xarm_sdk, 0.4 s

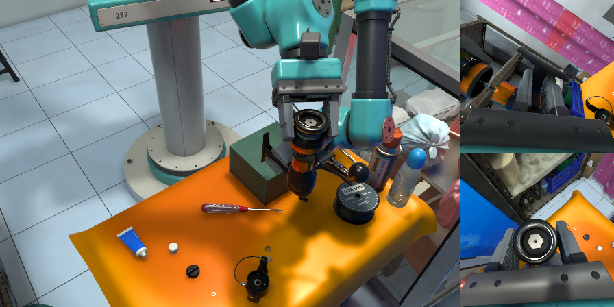R 802 22 346, 75 -23 -62, -28 -96 2, 53. L 758 5 249, 41 -88 22, -20 -32 -93, 16. Camera 1167 -238 731, -66 25 -71, 35 94 0
right.set_servo_cartesian([802.5, 22.5, 346.3, 178.0, -51.9, -14.4])
right.set_gripper_position(479)
left.set_servo_cartesian([758.2, 5.3, 249.4, -76.6, -18.0, -159.3])
left.set_gripper_position(147)

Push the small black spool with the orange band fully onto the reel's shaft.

right.set_servo_cartesian([803.6, 21.9, 342.2, 178.0, -51.8, -14.4])
right.set_gripper_position(389)
left.set_servo_cartesian([757.9, 5.4, 248.5, -76.6, -18.1, -159.2])
left.set_gripper_position(0)
